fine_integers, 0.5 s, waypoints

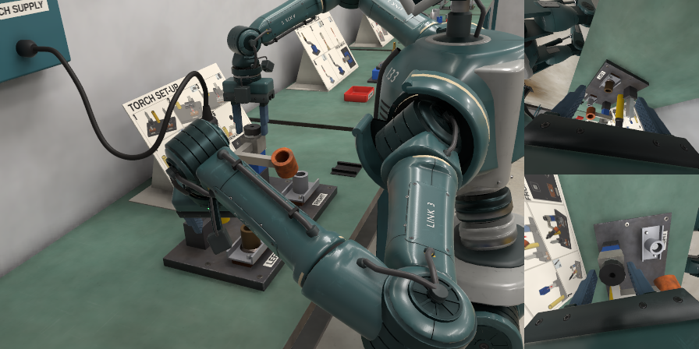R 484 -109 1043, 0 0 -100, -100 -6 0, 54. L 303 338 1065, 18 -55 -82, 95 31 0, 89. Base. Camera -48 914 1460, 41 -81 -42, -91 -42 -7
48368,-10869,104269,22892,-21487,-23,5411,30308,33773,106521,15266,21112,-4834,8883,0,0,0

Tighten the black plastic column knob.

48391,-10894,104191,30459,-7714,18,5411,30312,33780,106528,15266,21113,-4834,8883,-2,-2,0
